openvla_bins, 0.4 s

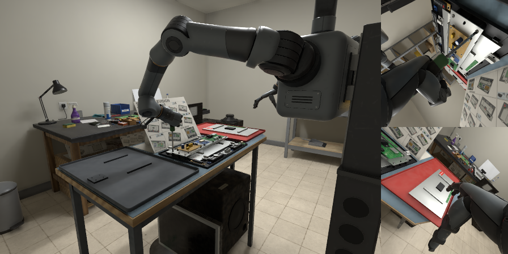R 506 -123 1379, 1 98 22, -83 -11 54, 96, tips 17 -26 116, 31 121 114, 6 122 115, -20 122 111. L -76 -28 1049, 8 2 100, -93 -36 8, 0, tips 23 -36 94, 25 -43 67, 6 -38 65, -13 -36 59. Base. Camera 370, -1 -98 -22

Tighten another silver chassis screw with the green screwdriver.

128 128 128 128 128 128 255 128 128 128 128 128 128 128 128 128 128 128 128 143 129 123 129 186 140 0 128 128 128 128 128 128 128 126 130 128 126 130 128 128 128
